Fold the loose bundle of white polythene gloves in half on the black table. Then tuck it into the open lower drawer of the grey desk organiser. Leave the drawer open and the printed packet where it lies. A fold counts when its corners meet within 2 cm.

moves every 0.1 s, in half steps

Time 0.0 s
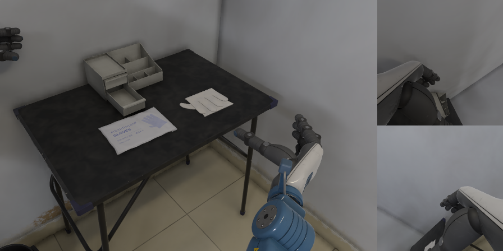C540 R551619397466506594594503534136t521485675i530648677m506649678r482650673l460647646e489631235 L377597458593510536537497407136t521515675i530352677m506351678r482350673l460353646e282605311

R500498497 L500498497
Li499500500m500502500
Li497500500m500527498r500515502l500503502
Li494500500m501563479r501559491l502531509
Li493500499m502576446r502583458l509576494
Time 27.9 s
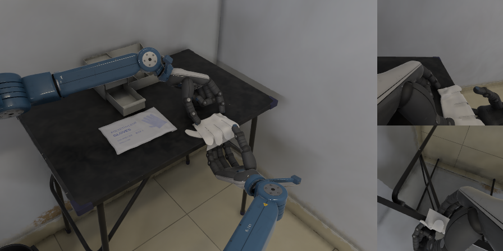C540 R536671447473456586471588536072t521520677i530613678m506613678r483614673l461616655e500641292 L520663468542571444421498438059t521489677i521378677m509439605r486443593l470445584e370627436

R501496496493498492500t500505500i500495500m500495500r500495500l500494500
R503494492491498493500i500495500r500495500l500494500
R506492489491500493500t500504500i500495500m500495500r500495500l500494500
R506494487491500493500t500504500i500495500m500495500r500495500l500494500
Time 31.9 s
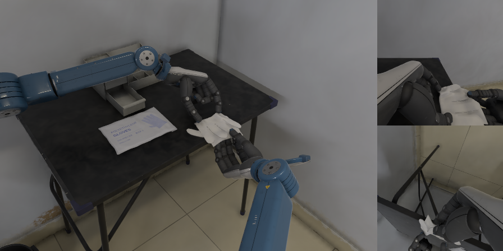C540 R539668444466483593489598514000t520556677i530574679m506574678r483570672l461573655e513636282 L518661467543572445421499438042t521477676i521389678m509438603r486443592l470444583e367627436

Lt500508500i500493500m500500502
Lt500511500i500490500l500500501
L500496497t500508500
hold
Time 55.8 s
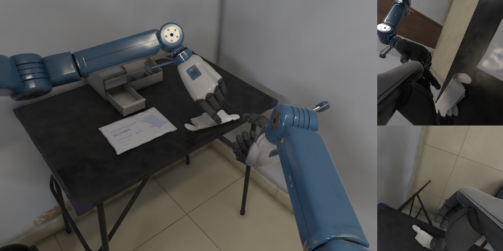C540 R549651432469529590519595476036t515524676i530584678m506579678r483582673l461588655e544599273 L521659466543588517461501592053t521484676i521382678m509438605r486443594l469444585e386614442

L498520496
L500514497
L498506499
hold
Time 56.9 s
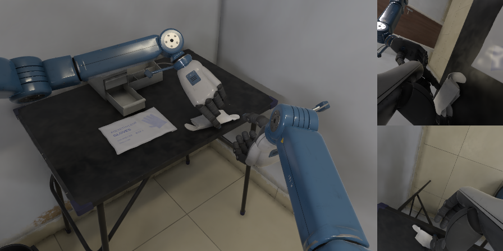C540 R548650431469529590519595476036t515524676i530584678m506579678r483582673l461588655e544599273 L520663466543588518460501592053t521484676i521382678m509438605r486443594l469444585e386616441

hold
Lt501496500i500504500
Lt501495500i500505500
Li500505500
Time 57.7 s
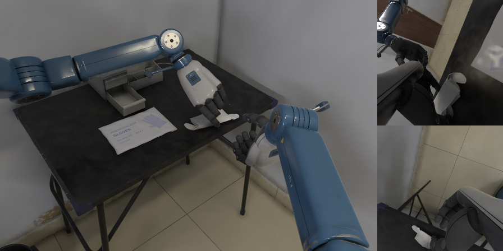C540 R548650431469529590519595476036t515524676i530584678m506579678r483582673l461588655e544599273 L520663466543588518461501592044t519480676i521390678m509438605r486443594l469444585e386616441

Li501505500
L500502497t502495500i501505500
Lt501495500i500505500
Li500505500
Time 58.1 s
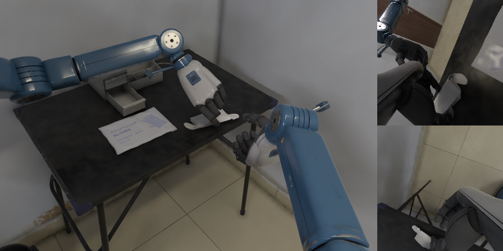C540 R549650431469529590519595476036t515524676i530584678m506579678r483582673l461588655e544599273 L521663466544588518461501592038t520476676i521394678m509438605r486443594l469444585e386616441

Lt501495500i500505500
Lt502495501i500505500
Li500505500
Lt502495500i500506500
L500502497t502494500i500506500
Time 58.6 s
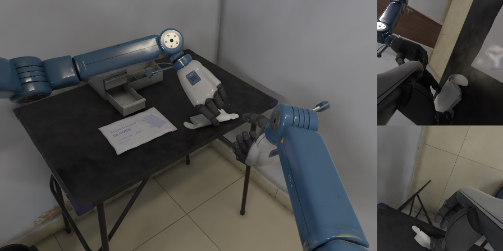C540 R548650431469529590519595476036t515524676i530584678m506579678r483582673l461588655e544599273 L520663466543588518460501592033t519473677i521398678m509439605r486443594l469444585e386616441

Lt502493500i500506500
Li501507500
Lt502494500i501507500
Lt502494499i501508499
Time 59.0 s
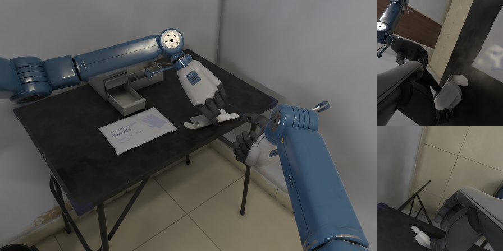C540 R549650431469529590519595476036t515524676i530584678m506579678r483582673l461588655e544599273 L521663465544588518461501592026t520467677i521402679m509439605r486443594l469444585e386616441

L498502499t501493499i500509499
Li500508499
Li500507500
Lt502496500i501507500
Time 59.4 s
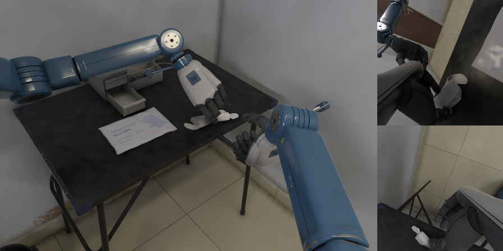C540 R549650431469529590519595476036t515524676i530584678m506579678r483582673l461588655e544599273 L521663465544588517461501592017t520462676i521409679m509439605r486443594l469444585e386616441

Lt501496500i501507499
Lt501496500i501509499
Lt501495500i501508499
Lt501495500
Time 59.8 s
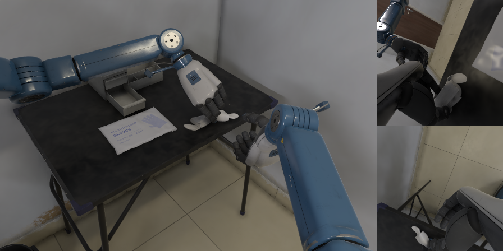C540 R549650431469529590519595476036t515524676i530584678m506579678r483582673l461588655e544599273 L521663465544588517461501592012t521460677i522415679m509438605r486443594l469444585e386616441

Lt501494500i501508499
Lt501493500i501505500
Lt501492498i501508498
Lt502479494i503520493m500500496r500500497l501500497
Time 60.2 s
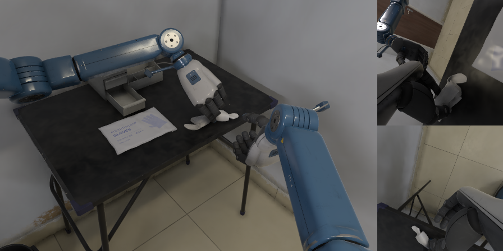C540 R548650431469529590519595476036t515524676i530584678m506579678r483582673l461588655e544599273 L521663465544588517461501592009t520458677i522417679m509438605r486443594l469444585e386616441

Lt503470490i505530488r500500496l501499496
Lt504471490i505529488m500500495r500500496
Lm500500495r500500496l501499496
Lr500500496
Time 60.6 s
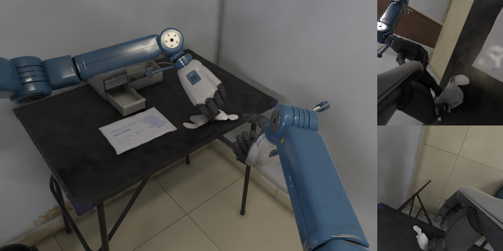C540 R549650431469529590519595476036t515524676i530584678m506579678r483582673l461588655e544599273 L521663466544588518461501592000t520451675i527425677m509438599r486443589l470443580e386616441

Lm500500496r500499496l501499497
Lm500500496r500499496l500499497
Lm500500496r499499496l500499497
Lm500500496r499499496l500499497
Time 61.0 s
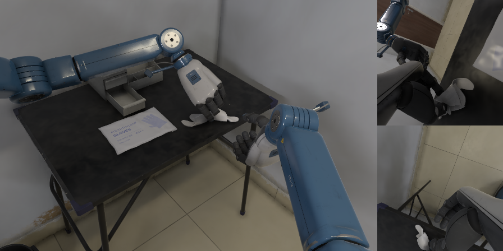C540 R549650431469529590519595476036t515524676i530584678m506579678r483582673l461588655e544599273 L521663465544588517461502592000t518450675i528426677m509438594r486442584l470442576e386616441

Lt506474491i500525488m500499496r499499497l500499497
L498494499500498500500r500499497l500499497
L498478499499494502500m500498498r500498498
L498460499497490500500
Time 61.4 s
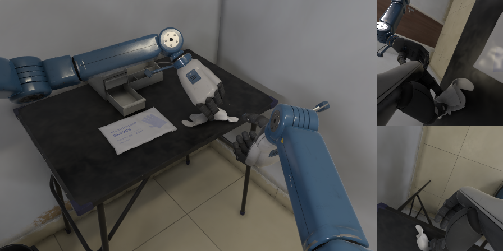C540 R548651432469529590519595476036t515524676i530584678m506579678r483582673l461588655e544599273 L521662466543588518459502591000t517449675i526426677m509437590r486441580l469441572e386616441

L494436498497482498500t507477492i502523490r499498499
L487424497495474493500t506479494i501521492
L477430500492470491500t507483495i502518493m500500499
L469450501489466489500t508478494i504521492
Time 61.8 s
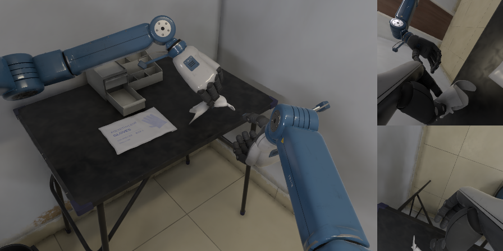C540 R549650431469529590519595476036t515524676i530584678m506579678r483582673l461588655e544599273 L518648466543588522445506583000t515451675i524426677m509436589r485439579l469440572e378615443

L462468503489466489500t508474492i504524490
L462476503487466487500t509472490i504526488
L461480505488466486500t508471490i502527488m500500501
L460482502488464486500
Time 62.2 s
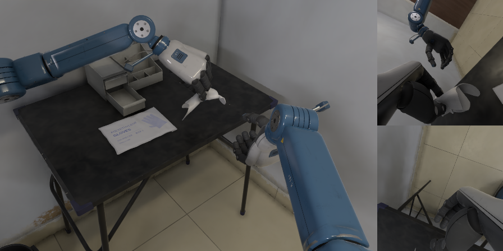C540 R549650432469529590519595476036t515524676i530584678m506579678r483582673l461588655e544599273 L511643467544586525427518566000t514450675i524427678m509436588r485439579l469440572e364619442

L458482502488464486500
L459482501488466486500t511470490i505527488
L459482501490466487500
L460482502489464489500
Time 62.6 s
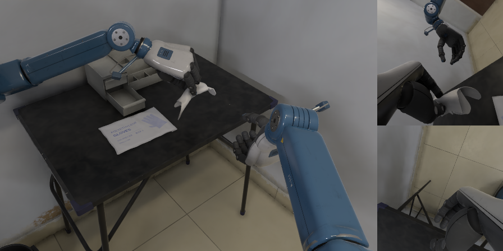C540 R548650432469529590519595476036t515524676i530584678m506579678r483582673l461588655e544599273 L503639468545584529416530544000t512450676i524428678m509436589r485439579l469440572e349623439

L459482501490464490500i505527488
L458482502489464491500
L455484503491464493500
L455484503489464494500t512469490
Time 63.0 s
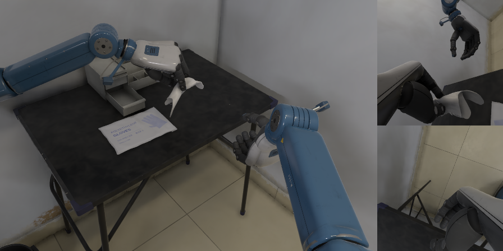C540 R548650432469529590519595476036t515524676i530584678m506579678r483582673l461588655e544599273 L494636469543584533410539519000t512450676i525430678m509436589r485439579l469440572e340628433

L452488503490464497500
L451490504487464500500i504526488
L449492506488462503500i505527488
L447494506488462506500t513469489
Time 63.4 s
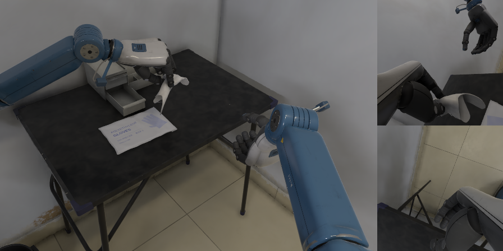C540 R548650432469529590519595476036t515524676i530584678m506579678r483582673l461588655e544599273 L484634470537586534410542492000t511449676i525430678m509436589r485439579l469440572e335635425

L444496507487464510500
L443500508486466514500t514467489i506528487
L443502508485466519500
L441506510484468523500i505527487
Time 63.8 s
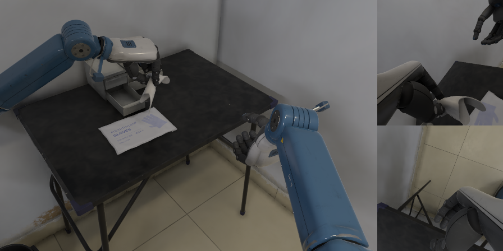C540 R548650432469529590519595476036t515524676i530584678m506579678r483582673l461588655e544599273 L472634472523592532412534466000t510450676i524431677m509436589r485439579l469440572e335639420

L441506510483470525500
L443506511483472525500t514467489i505527487
L447506509484474523500
L453506508485478522500
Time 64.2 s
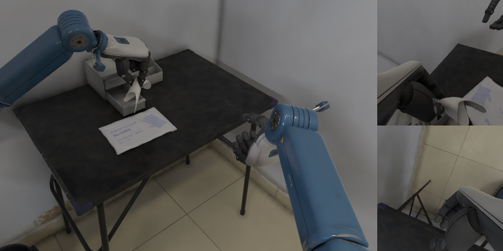C540 R548651432469529590519595476036t515524676i530584678m506579678r483582673l461588655e544599273 L460636474507597525417519448000t509448676i525432677m509436589r485439579l469440572e337637423

L463504504489482517500
L475500503493488512500
L487500500495494509500
hold
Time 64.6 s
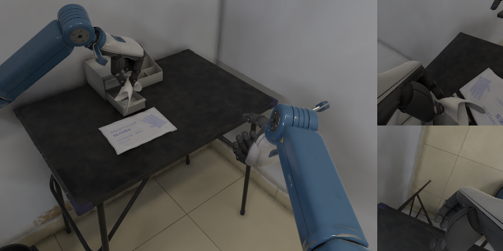C540 R548650432469529590519595476036t515524676i530584678m506579678r483582673l461588655e544599273 L453637475495598518422508438000t508448675i525432677m509436589r485439579l469440572e339636425

Lt515476493i503519491m500500499
Lt514483496i501512495r500499499l500500499
Lt514484497i502511496
hold
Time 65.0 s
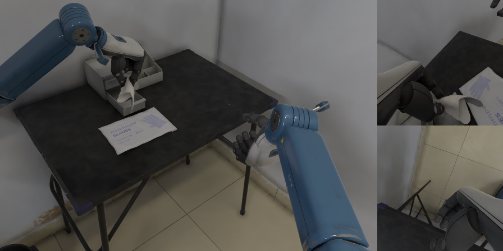C540 R549651432469529590519595476036t515524676i530584678m506579678r483582673l461588655e544599273 L453638475494598517422506438000t508448676i524431677m509436588r485439579l468440571e340636425

Li502513495l501500501
L501498496t512482496
hold
hold
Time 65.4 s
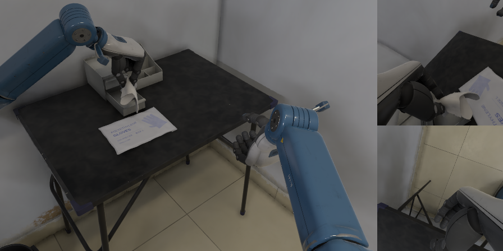C540 R548650432469529590519595476036t515524676i530584678m506579678r483582673l461588655e544599273 L453638475494598517422506438000t510449676i524431677m509436588r485438579l468440572e340636425

hold
Lm500500501
hold
L498498499500498500500
L497498500500492497500
L498500503500484497500
L495502506497476498500
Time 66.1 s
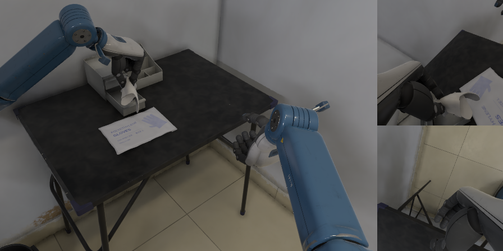C540 R548650432469529590519595476036t515524676i530584678m506579678r483582673l461588655e544599273 L453638476495598517425507434000t510449676i524430677m509436589r485438579l468440572e340637424

L494504511497470498500t513480495i503515494
L493504512497464498500t513478494i503517493r500501500
L493506512500462497500t513475493i503520492
L493508512500460497500t513472491i503522490
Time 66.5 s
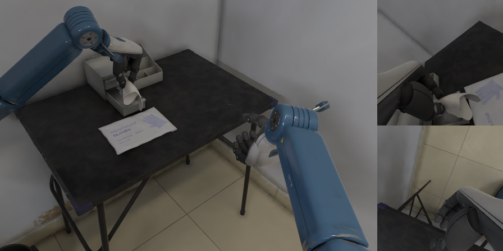C540 R548651432469530590519595476036t515524676i530584678m506579678r483582673l461588655e544599273 L451640478494599512443507418000t510449676i526431677m509436589r486439579l468440572e346640422

L490514513501460498500t513470490i503525488
L490522513506462499500t513469489i501527487
L490532513512466501500
L490536510516474505500i504527487
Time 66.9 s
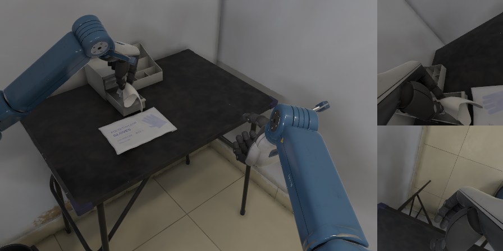C540 R548651432469530590519595476036t515524676i530584678m506579678r483582673l461588655e544599273 L449644482492599513467510406000t507445675i525432677m509436589r486439579l468440572e350644418

L491534508518480506500
L493528505515486507500
L495520503511490506500
L497508500
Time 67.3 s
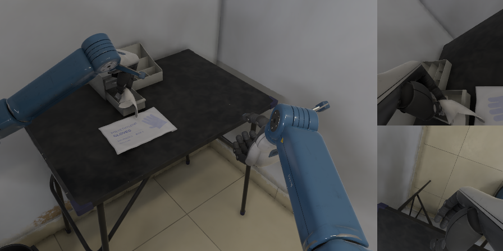C540 R548650432469529590519595476036t515524676i530584678m506579678r483582673l461588655e544599273 L447650484487597521477518404000t504441673i526438675m509436589r486439579l468440572e350645415

Lt519478494i503517492r500499500
L500498497t519478493i503516492
Lt519485497i502509496m500500499r500499499
Lt518492500i500503499l500500499
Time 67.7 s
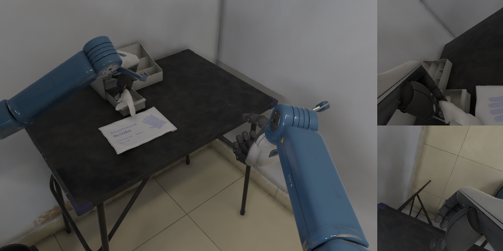C540 R549650432469529590519595476036t515524676i530584678m506579678r483582673l461588655e544599273 L447651484486597522477518404000t504439673i527441674m509436589r486438579l469440572e350645415

hold
Ll501500500
hold
Lt518491499
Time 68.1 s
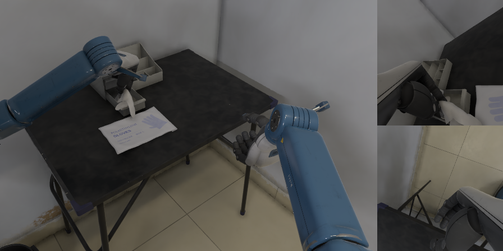C540 R548651432469529590519595476036t515524676i530584678m506579678r483582673l461588655e544599273 L447651484486597522477518404000t504439673i526440674m509436588r486438579l469440571e350645415

L500496497501500498500
hold
hold
Lm500500501
hold
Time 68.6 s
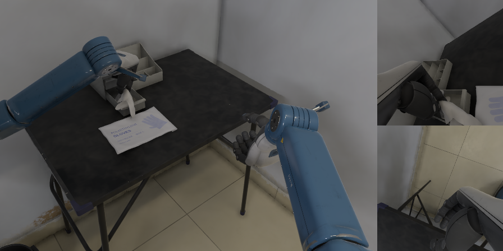C540 R548650432469529590519595476036t515524676i530584678m506579678r483582673l461588655e544599273 L447651484486597522477519404000t504439673i526440674m509436589r486438579l469440571e350646415

L498498499503496500500
L498500499507490498500
L501504498510484497500
L501506498514480496500t518490499i501505498
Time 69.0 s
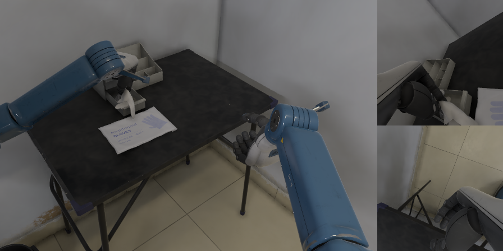C540 R548650432469529590519595476036t515524676i530584678m506579678r483582673l461588655e544599273 L447652484486596525485523404000t504439673i526440674m509436589r486438579l469440571e351647414

L503506500517476495500t518487498i501507497
L502506501518474496500t519484496i502510495
L502506501520472498500t519482495i502512494
L499506502521472496500t519479494i503515493e531508489
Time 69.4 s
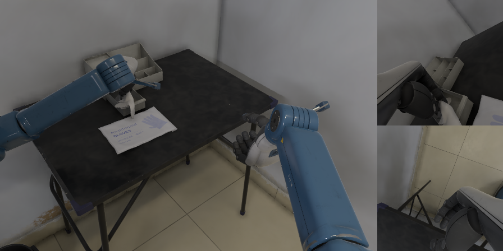C540 R549651432469529590519595476036t515524676i530584678m506579678r483582673l461588655e544599273 L447653486483592535504536407000t504438673i527442673m509436589r486438579l469440571e356649410

L498504503519472495500t519477492i503516491
L496502505519474495500e537514476
L497502508521474496500e546524457
L495502506521474496500e552528447
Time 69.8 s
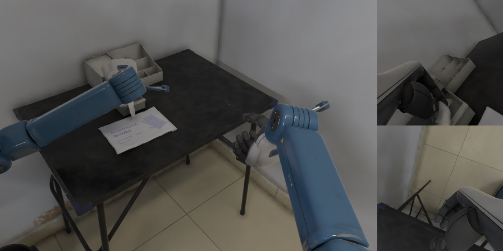C540 R548650432469529590519595476036t515524676i530584678m506579678r483582673l461588655e544599273 L447654488480588543523547415000t504436672i527445672m509436589r486438579l469440571e362653405

L494502508522474495500i502513493e553526445
L493502509524476496500e549522447
L490502510523478500500e546518452
L489500511522482502500e542514457
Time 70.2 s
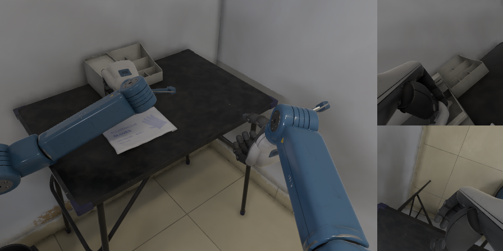C540 R549651431469529590519595476036t515524676i530584678m506579678r483582673l461588655e544599273 L445654490474582552537558427000t504435671i527445672m509436589r486438579l469440571e371657394

L488500509517486501500t519480494e529508472
L491500505513490500500
L493498502509494502500t519483495i502510495
L497498500504498501500t518490498i500504498m500500499
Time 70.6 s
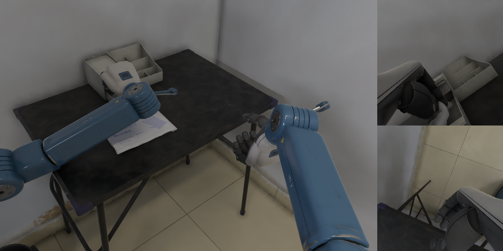C540 R549650431469529590519595476036t515524676i530584678m506579678r483582673l461588655e544599273 L443654492471577556541563434000t504435671i527444672m509436589r486438579l469440571e374659390

Lt518496501i499498501
hold
hold
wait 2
L501500498
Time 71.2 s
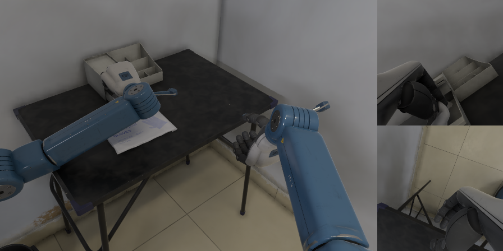C540 R549650431469529590519595476036t515524676i530584678m506579678r483582673l461588655e544599273 L443654492471577557541564434000t503436672i526443673m509436588r486438579l469440571e374659390

L501504498
L501508498498500499500
L500510500
L501510498498500499500
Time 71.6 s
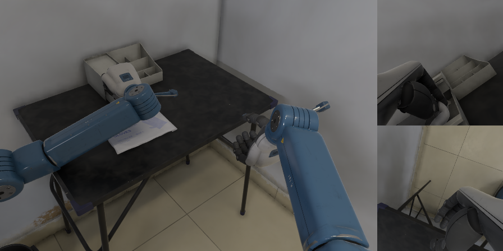C540 R549651431469529590519595476036t515524676i530584678m506579678r483582673l461588655e544599273 L443656492471578556541563434000t503436672i526443673m509436588r486438579l469440571e374659390

L501510498
L501506498
L500504500
Lm500500501
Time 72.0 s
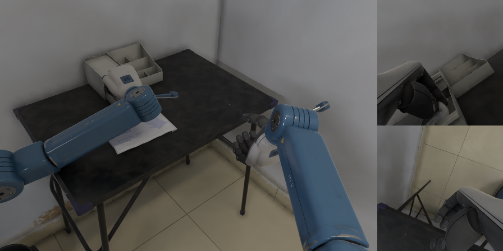C540 R549650431469529590519595476036t515524676i530584678m506579678r483582673l461588655e544599273 L444658492471578556541563434000t503436672i526443673m509436588r486438579l469440571e375659390

L498500499498500499500
hold
hold
hold
hold
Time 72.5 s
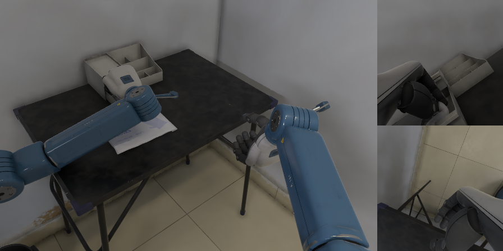C540 R549650431469529590519595476036t515524676i530584678m506579678r483582673l461588655e544599273 L444659492471579555541562433000t503436672i526443673m509436589r486438579l469440571e375659389

L501496496495510509500t518497501i499497501m500500501r500501502l501501502
L502496494491520518500t518506503i498486504m500502507r500503506l502503504
L499496494489526524500t518516505i496475506m500503511r500503510l502504507
L499496494487528526500t518519505i496470506m500500509r500503511l501502510
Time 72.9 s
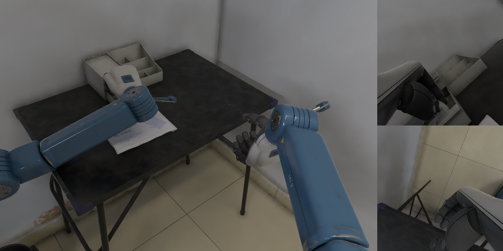C540 R549650431469529590519595476036t515524676i530584678m506579678r483582673l461588655e544599273 L444658492469578554527562426000t505442673i526438673m509438596r486441585l470444576e370659391

L499496494486530524500t520517504i496471504m500500509l500501508
L499496494486530524500t511510501i498483501m500501505r500501504e457492525
L499496494486530524500t506507501i499495501m500500503r500500502l500500502
L498496496486530524500t503506501i499501501m500500501
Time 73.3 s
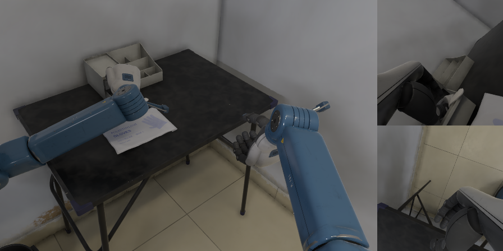C540 R549650431469529590519595476036t515524676i530584678m506579678r483582673l461588655e544599273 L444658491465577553500556417011t526456676i522408678m509439605r486443593l470445584e362657395

L497496495484530523500
L495494493484530520500t499505501i500502499
L496484492482530519500t497503501
L496474492482528516500
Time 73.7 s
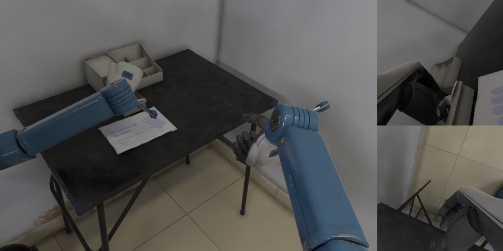C540 R549651431469529590519595476036t515524676i530584678m506579678r483582673l461588655e544599273 L444657489464578552473544414014t525460677i522412678m509438605r486443594l470444584e354655400

L499464492483524509500t497498500e484482530
L499464492485518503500t498496499e491484528
L501468493487512500500t498496499
L499476494492508501500
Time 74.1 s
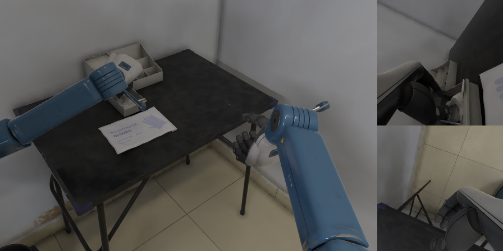C540 R548651431469529590519595476036t515524676i530584678m506579678r483582673l461588655e544599273 L444651488467581548459534415011t522457677i522412678m509438605r486443594l470444584e351652405

L498484496494504501500
hold
hold
hold
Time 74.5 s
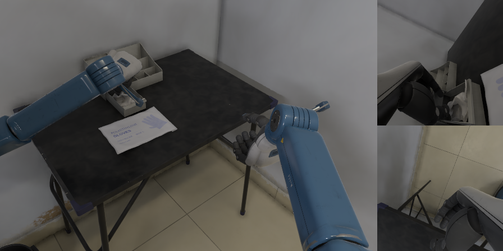C540 R548650432469529590519595476036t515524676i530584678m506579678r483582673l461588655e544599273 L444649488467582547458531415010t522457676i522412678m509438605r486443594l470444584e351652406

L497482495497502498500t500504500i500495500
L491466488492508497500t500508500i500491500
L483452479492514491500t499509500i499491500
L474452472491518485500t500506500
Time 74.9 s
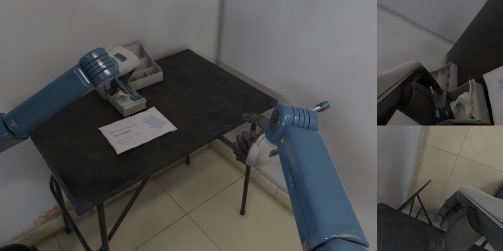C540 R549651432469529590519595476036t515524676i530584678m506579678r483582673l461588655e544599273 L443644486472585545454529416021t521464676i522404678m509438605r486443594l470444584e349651407

L466460468498520480500t500502500
L463472466504522475500
L463484466509524472500
L462488467511522470500
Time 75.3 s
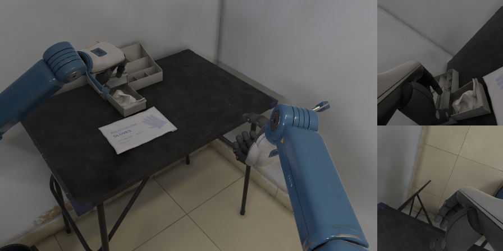C540 R548650431468529590519595476036t515524676i530584678m506579678r483582673l461588655e544599273 L437639479493587549447538424024t521466676i521402678m509438605r486443594l470444584e331651400

L464490469512522471500e380486439
L464490469512522471500e383480436
L467490471511520473500e395476436
L470492474509518476500
